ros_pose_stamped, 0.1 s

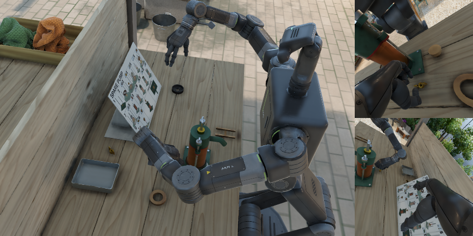R 449 -304 1105, 4 7 -100, 53 85 9, 96, tips 15 -12 123, 24 103 125, 7 106 125, -10 40 66, -21 39 60. L 410 68 805, 0 0 -100, 95 30 0, 17, tips 17 -25 106, 17 -69 108, 6 -43 74, -10 -40 66, -21 -39 60. Base. Camera 318 943 2000, 6 -70 -71, -99 -15 6
right_pose: {position: {x: 0.4495, y: -0.3042, z: 1.1048}, orientation: {x: 0.275, y: 0.961, z: 0.042, w: 0.011}}
right_gripper: {position: 0.0960}
right_thumb: {thumb_x: 0.0147, thumb_y: -0.0120, thumb_z: 0.1230}
right_index: {index_x: 0.0237, index_y: 0.1033, index_z: 0.1251}
right_middle: {middle_x: 0.0065, middle_y: 0.1060, middle_z: 0.1254}
right_ring: {ring_x: -0.0098, ring_y: 0.0403, ring_z: 0.0658}
right_little: {little_x: -0.0212, little_y: 0.0393, little_z: 0.0596}
left_pose: {position: {x: 0.4104, y: 0.0678, z: 0.8045}, orientation: {x: -0.592, y: -0.806, z: 0.000, w: 0.001}}
left_gripper: {position: 0.0169}
left_thumb: {thumb_x: 0.0165, thumb_y: -0.0245, thumb_z: 0.1063}
left_index: {index_x: 0.0169, index_y: -0.0694, index_z: 0.1076}
left_middle: {middle_x: 0.0063, middle_y: -0.0433, middle_z: 0.0743}
left_ring: {ring_x: -0.0098, ring_y: -0.0400, ring_z: 0.0661}
left_little: {little_x: -0.0210, little_y: -0.0394, little_z: 0.0598}
base: {forward: 0.0000, left: 0.0000, turn_left: 0.000}

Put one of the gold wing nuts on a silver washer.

right_pose: {position: {x: 0.4498, y: -0.3045, z: 1.1046}, orientation: {x: 0.275, y: 0.961, z: 0.042, w: 0.011}}
right_thumb: {thumb_x: 0.0145, thumb_y: -0.0123, thumb_z: 0.1233}
right_index: {index_x: 0.0232, index_y: 0.1050, index_z: 0.1244}
right_middle: {middle_x: 0.0065, middle_y: 0.1060, middle_z: 0.1257}
right_ring: {ring_x: -0.0100, ring_y: 0.0406, ring_z: 0.0650}
right_little: {little_x: -0.0208, little_y: 0.0396, little_z: 0.0591}
left_pose: {position: {x: 0.4093, y: 0.0667, z: 0.7815}, orientation: {x: -0.592, y: -0.806, z: 0.001, w: 0.002}}
left_gripper: {position: 0.0170}
left_thumb: {thumb_x: 0.0165, thumb_y: -0.0241, thumb_z: 0.1063}
left_index: {index_x: 0.0168, index_y: -0.0694, index_z: 0.1076}
left_middle: {middle_x: 0.0063, middle_y: -0.0434, middle_z: 0.0745}
left_ring: {ring_x: -0.0098, ring_y: -0.0400, ring_z: 0.0658}
left_little: {little_x: -0.0208, little_y: -0.0395, little_z: 0.0599}
